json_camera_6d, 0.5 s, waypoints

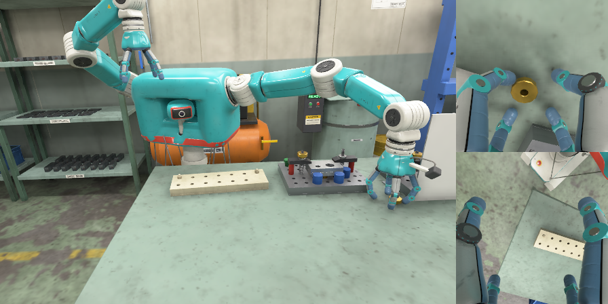R -268 -233 835, 4 93 36, 93 9 -35, 126, tips 0 -73 123, 72 0 123, 0 72 123, -72 0 123. L 419 117 703, 4 93 36, -40 34 -85, 60, tips 0 38 123, 34 0 123, 0 -35 123, -34 0 123. Base. Camera 395, -4 -93 -36
{"right": {"position": [-0.268, -0.233, 0.835], "rotation": [0.356, -0.354, 0.865, 0.933, 0.094, -0.346], "gripper": 0.126, "thumb": [0.000, -0.073, 0.123], "index": [0.072, 0.000, 0.123], "middle": [0.000, 0.072, 0.123], "ring": [-0.072, 0.000, 0.123]}, "left": {"position": [0.419, 0.117, 0.703], "rotation": [0.918, 0.107, -0.383, -0.396, 0.344, -0.852], "gripper": 0.060, "thumb": [0.000, 0.038, 0.123], "index": [0.034, 0.000, 0.123], "middle": [0.000, -0.035, 0.123], "ring": [-0.034, 0.000, 0.123]}, "base": [0.000, 0.000, 0.000]}

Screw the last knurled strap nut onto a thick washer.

{"right": {"position": [-0.268, -0.233, 0.836], "rotation": [0.356, -0.353, 0.865, 0.933, 0.094, -0.346], "gripper": 0.126, "thumb": [0.000, -0.073, 0.123], "index": [0.072, 0.000, 0.123], "middle": [0.000, 0.072, 0.123], "ring": [-0.072, 0.000, 0.123]}, "left": {"position": [0.419, 0.116, 0.703], "rotation": [0.918, 0.107, -0.383, -0.396, 0.344, -0.852], "gripper": 0.041, "thumb": [0.000, 0.027, 0.123], "index": [0.025, 0.000, 0.123], "middle": [0.000, -0.026, 0.123], "ring": [-0.025, 0.000, 0.123]}, "base": [0.000, 0.000, 0.000]}
